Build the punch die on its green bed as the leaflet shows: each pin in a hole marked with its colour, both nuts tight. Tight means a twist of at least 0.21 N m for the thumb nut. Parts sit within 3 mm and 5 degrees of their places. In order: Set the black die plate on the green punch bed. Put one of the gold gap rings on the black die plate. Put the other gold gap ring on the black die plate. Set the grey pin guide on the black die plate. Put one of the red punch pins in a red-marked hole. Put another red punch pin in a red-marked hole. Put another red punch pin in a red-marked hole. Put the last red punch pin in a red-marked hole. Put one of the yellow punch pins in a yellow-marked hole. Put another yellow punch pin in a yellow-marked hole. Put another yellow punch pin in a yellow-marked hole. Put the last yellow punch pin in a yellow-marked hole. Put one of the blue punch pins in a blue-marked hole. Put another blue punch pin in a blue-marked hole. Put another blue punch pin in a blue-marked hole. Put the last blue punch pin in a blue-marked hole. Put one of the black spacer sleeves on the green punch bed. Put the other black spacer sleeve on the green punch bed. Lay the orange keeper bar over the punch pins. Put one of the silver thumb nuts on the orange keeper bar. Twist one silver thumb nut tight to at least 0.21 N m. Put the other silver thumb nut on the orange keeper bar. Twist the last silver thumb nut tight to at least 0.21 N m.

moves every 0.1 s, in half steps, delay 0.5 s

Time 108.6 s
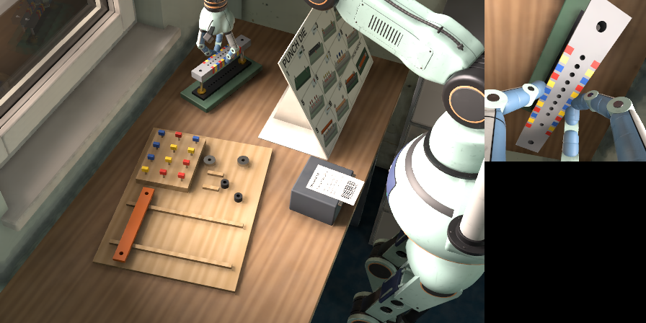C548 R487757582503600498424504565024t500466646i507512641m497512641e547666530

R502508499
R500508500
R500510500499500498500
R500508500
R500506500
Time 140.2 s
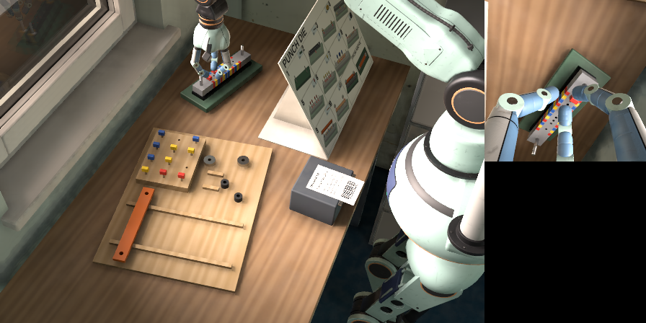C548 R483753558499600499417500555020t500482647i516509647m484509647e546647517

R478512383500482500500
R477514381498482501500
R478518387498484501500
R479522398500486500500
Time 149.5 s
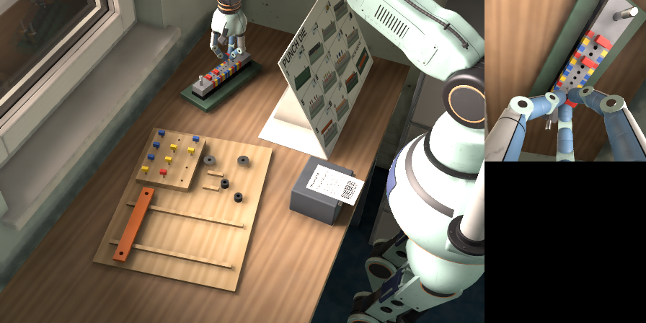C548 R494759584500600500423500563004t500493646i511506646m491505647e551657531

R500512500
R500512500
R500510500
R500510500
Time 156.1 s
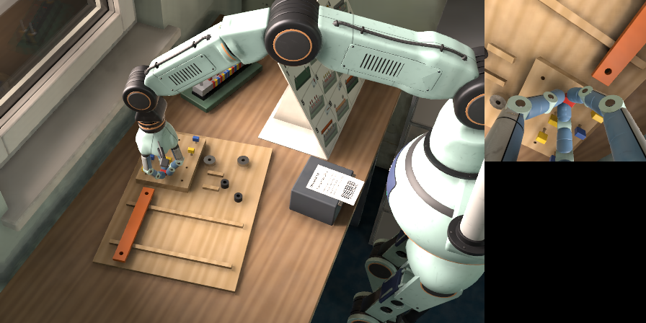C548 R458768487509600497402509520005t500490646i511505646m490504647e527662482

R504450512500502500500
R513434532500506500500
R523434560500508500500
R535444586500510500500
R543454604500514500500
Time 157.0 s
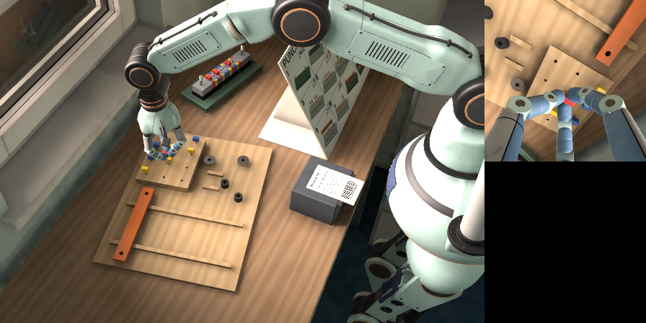C548 R461755494508600497403509523005t500491646i511505646m490504647e531651485

R547488616500516500500
R546494614502518499500
R547496616502518499500
R546502614500516500500
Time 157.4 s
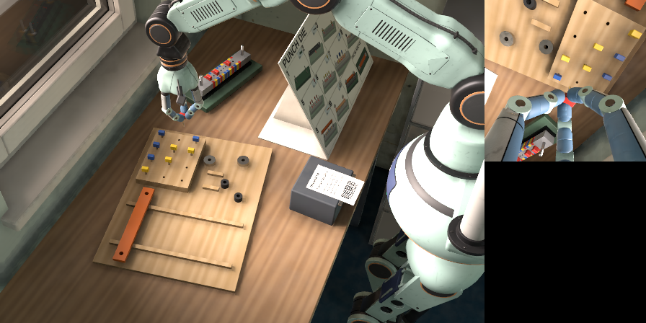C548 R470747517508600496406509534005t500491646i511505646m490504647e538643497

R546504614500516500500
R546510614502516499500
R546514614502514499500
R543520604500512500500m509499497
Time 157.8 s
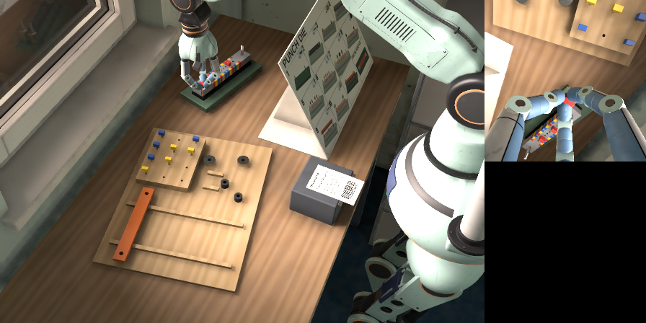C548 R479745539507600495411509544005t500491646i511505646m490504647e544642510

R536526592500510500500
R527532567502508499500
R517536543502506499500
R507526521m509498496
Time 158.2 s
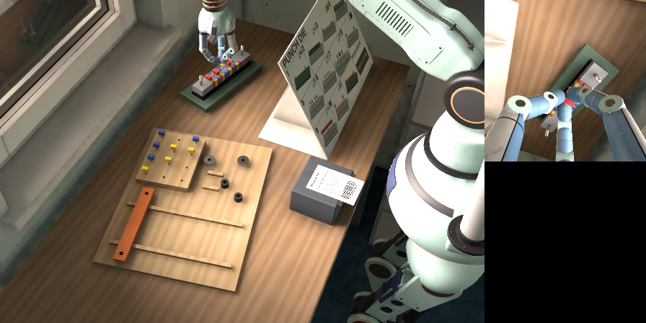C548 R490745567507600494418509556005t500491646i511505646m490504647e549648523

Ri492498496
R501502502
hold
hold
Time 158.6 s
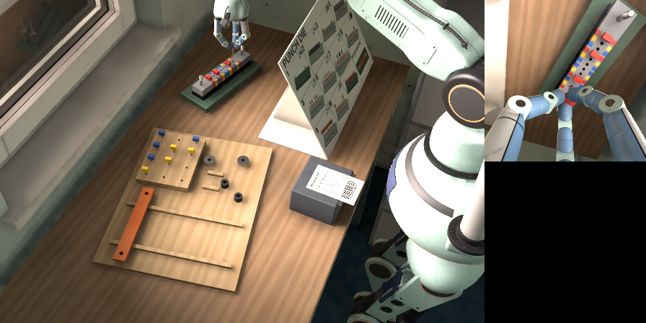C548 R498751587507600493422510562005t500491646i511505647m491505647e552661534

R498506501501498502500
R499512503500494500500
R500512504
R500510504500498500500
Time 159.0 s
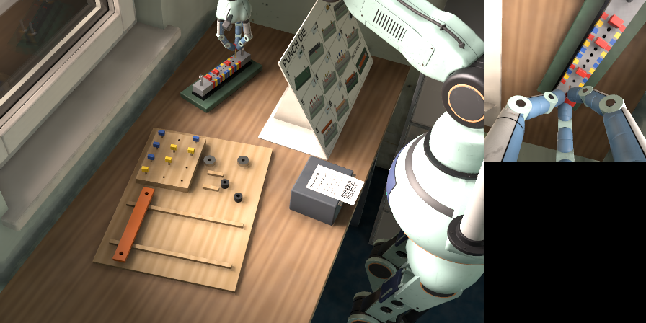C548 R499754590507600493423510563005t500491646i511505646m491505647e552665535

R499508503
R501508502
Rm509498495
hold
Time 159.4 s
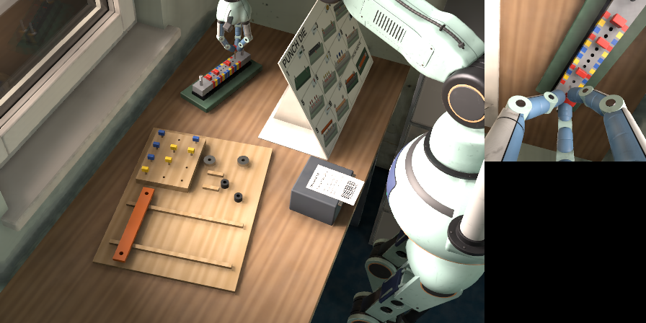C548 R499756590507600494421510561005t500491646i511505646m491505647e552666536

R498500501
hold
R500500500
R500500500
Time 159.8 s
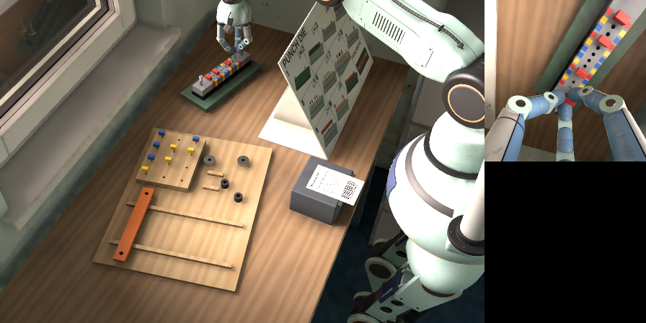C548 R499757591507600494421509561005t500491646i511505646m491505647e552668536

R501504497
R501508497
R501510497
R501512497
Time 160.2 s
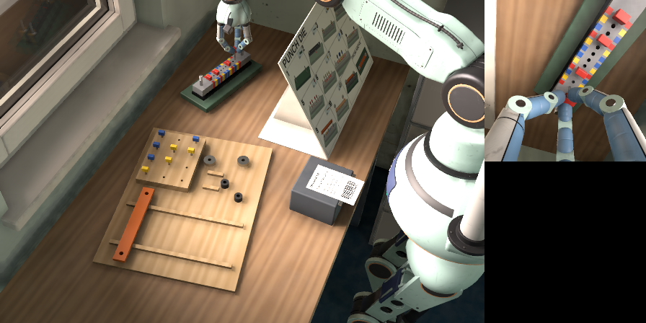C548 R499758591507600494421509561005t500491646i511505646m491505647e552668536

R501512497
R500510500
R500510500
R500510500i491499496
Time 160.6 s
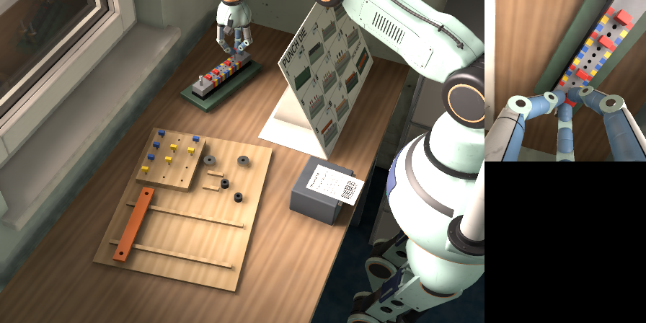C548 R499759591507600494421509561005t500491646i511505646m491505647e552668536

hold
Rm508498496
hold
hold
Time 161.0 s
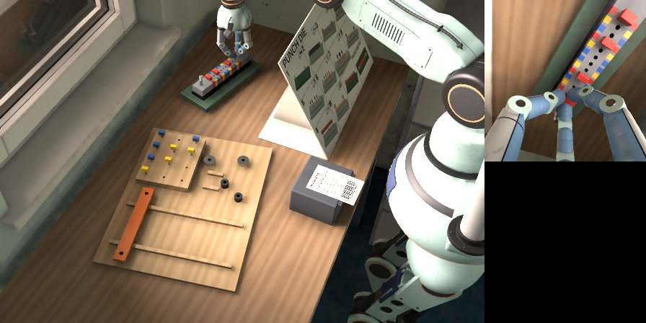C548 R499761590507600494421509561005t500491646i511505646m491505647e552669536

Rt500501499i495499498m505499498
Rt500501500i499500500m501500500
Rt500498500i502501500m498501500
Rt500496500i503502500m497502500
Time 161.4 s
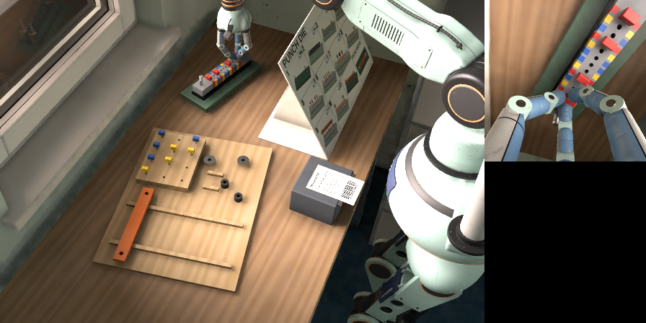C548 R499762590507600494421509561005t500492646i511506646m491505647e552670536

Rt500492500i505503499m494503499
Rt500493501m494503500
Rt500495501i502501500m496502500
Rm499501500
R499490498
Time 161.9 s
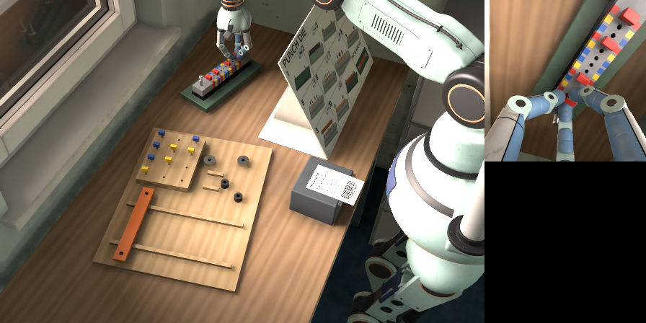C548 R499762590507600494421509561008t500491646i513507647m489506647e552670536

R498468496t500499500i499500500
R494456476501498502500
R483464439501492502500
R472476406501488502500
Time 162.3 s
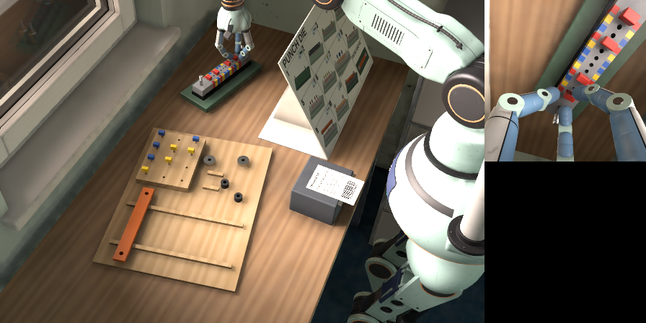C548 R499762590507600494421509561020t500483646i516509646m484509647e552670536

R466488391501486502500
R465494385499484503500
R466500386499482503500
R465504385502480504500
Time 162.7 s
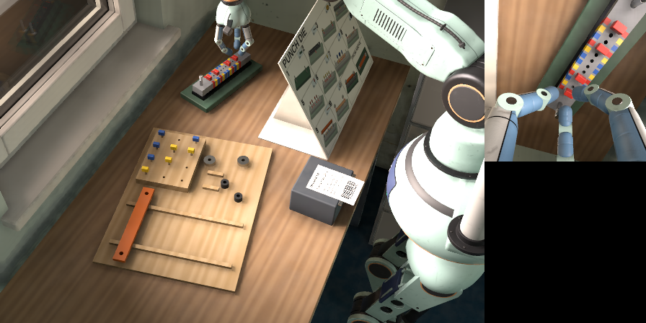C548 R498756587506600494420508560020t500482646i516509646m484509647e552664535

R465506385502480504500
R466506387500480504500
R465508385500480504500
R468512386502482504500
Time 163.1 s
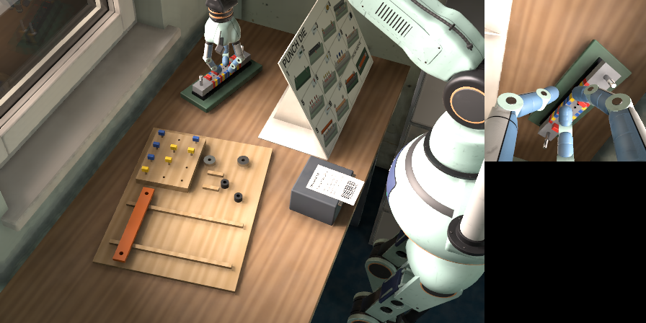C548 R491754563505600496414506551020t500482646i516509646m484509647e548649523

R468516390502484504500
R469520396501484502500
R474522410501486502500
R479524427501490502500
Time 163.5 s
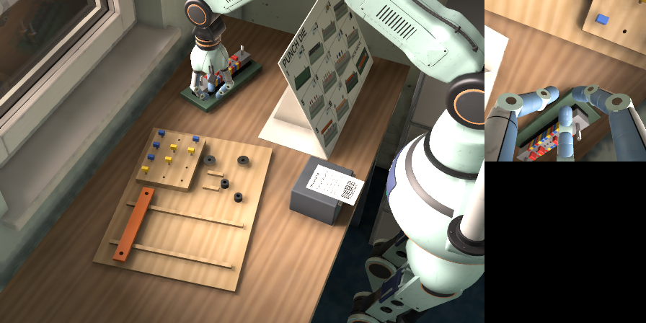C548 R483755538502600498407503537020t500482646i516509646m484509647e544641510

R486526453
R490522473498496501500
R495510491498498501500
R499502498
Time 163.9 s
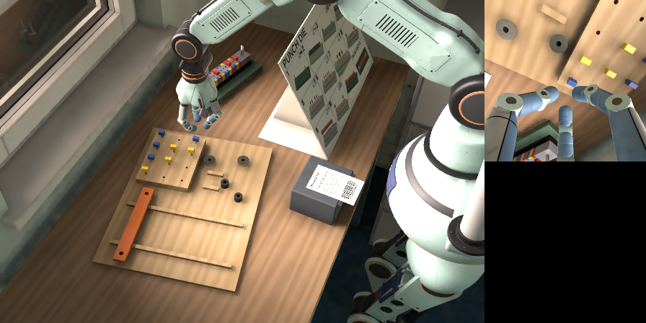C548 R476759515501600500403501525020t500482646i516509646m484509647e540640497

hold
hold
R500510500
R500518500
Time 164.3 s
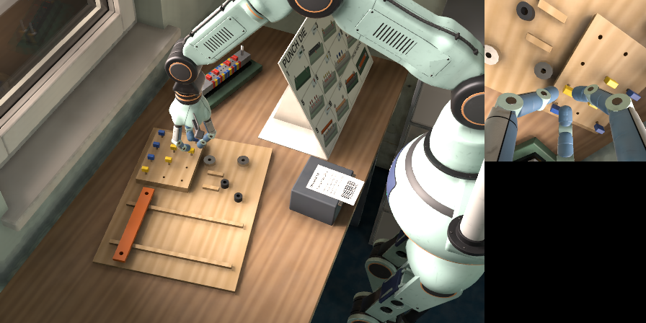C548 R474763506500600500402500521020t500482646i516509646m484509647e536642491

R500522500
R500518500
R501514502
R500510500
R500506500
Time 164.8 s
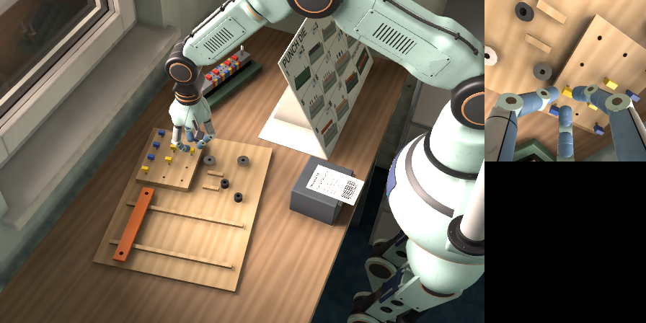C548 R474764505500600500402500521020t500482646i516509646m484509647e536643491

hold
hold
Rt500505500i496498500m504497500
hold
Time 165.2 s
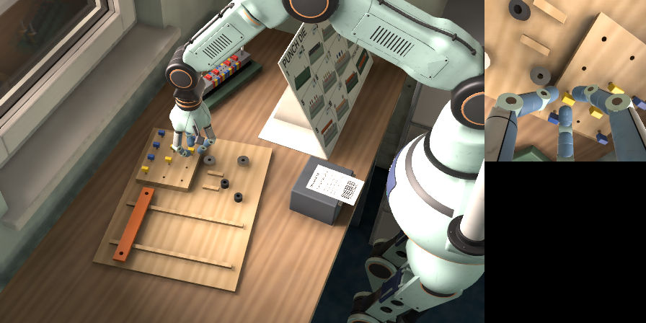C548 R474768505500600500402500521020t500482646i516509646m484509647e535646492

Ri496497500m504497500
Rt500505500i496497500m505497500
Rt500505500i496497500m505498500
Ri499500500m501500500
Rt500501499i497499498m503499498
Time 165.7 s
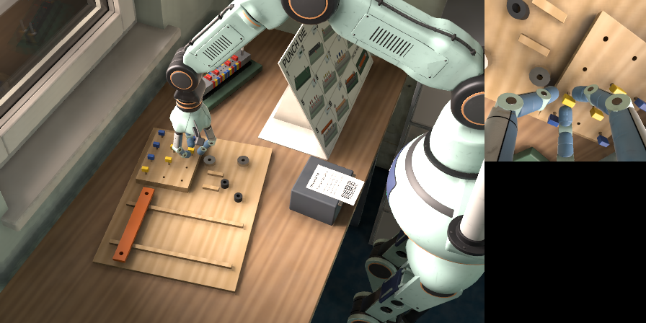C548 R474769506500600500402500521019t500483646i515509646m485509647e535646492

Rt500503498i493496496m508496496
Rt500504497i491495495m509495495
Ri492496496
hold
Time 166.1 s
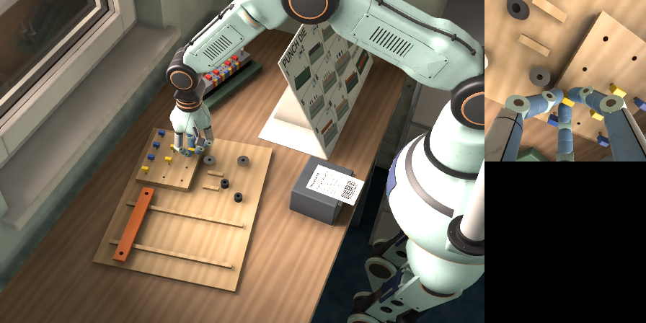C548 R474769506500600500402500521008t500489647i511506647m489506647e535646492

hold
R500482500
R499462503
R501446520500504500500
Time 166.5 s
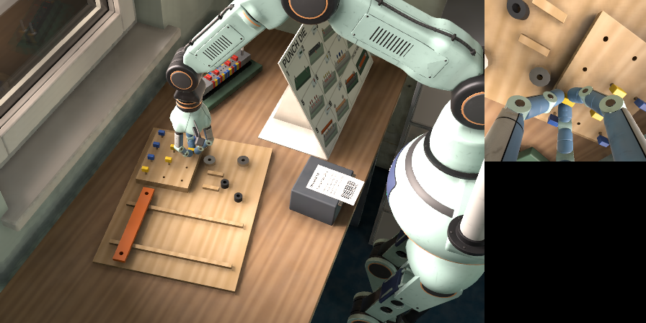C548 R474769506500600500402500521006t500490646i511505646m490505647e535646492

R507440542500510500500
R511444571500516500500
R515456594499520498500
R515468608499524498500
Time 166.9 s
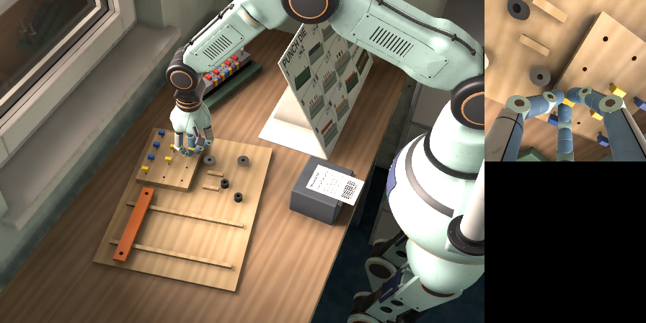C548 R474769506500600500402500521006t500490646i511505646m490505647e535645491

R514476611500526500500
R515484612502526499500
R516490614502526499500
R517498616500524500500
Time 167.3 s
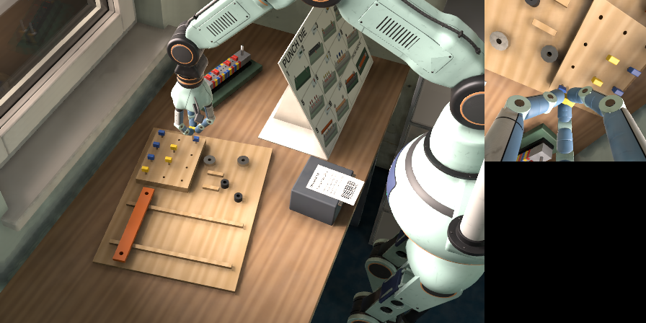C548 R475755514499600500404499528006t500490646i511505646m490505647e540638495

R517502611501522502500
R515508599503520501500
R511512580502514499500
R508518557500510500500i491498496m508497496
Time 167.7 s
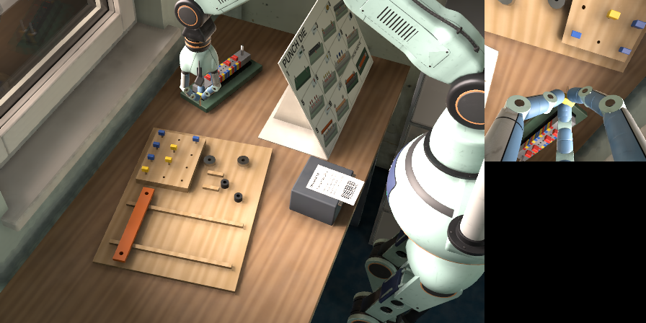C548 R478750538500600500411500545006t500490646i511505646m490505647e543640507

R504520537501506502500
R502512517
R501504506
hold
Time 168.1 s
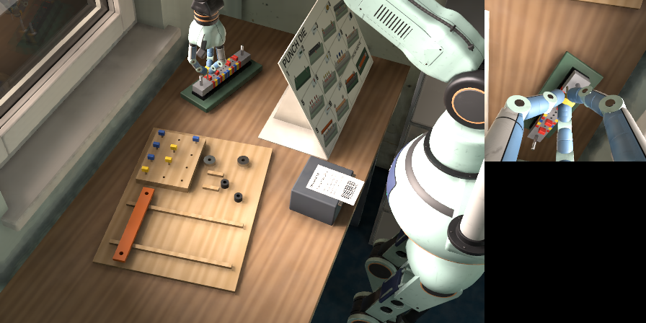C548 R481750562500600500420500560006t500490646i511505646m490505647e546648519

hold
R501506497
R500512496
R500514496
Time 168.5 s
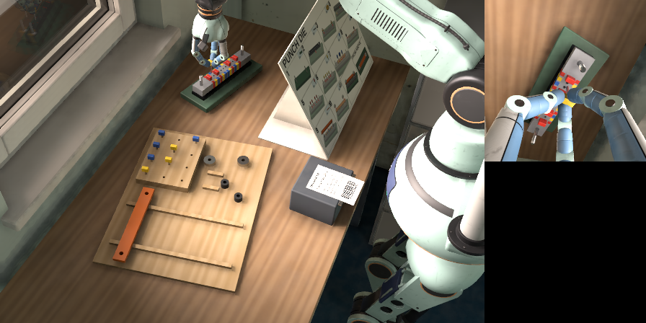C548 R483753570500600500423500563006t500490646i510506646m490505647e546655524

R499512498500502500500
R501512502
R500510504
R500508504
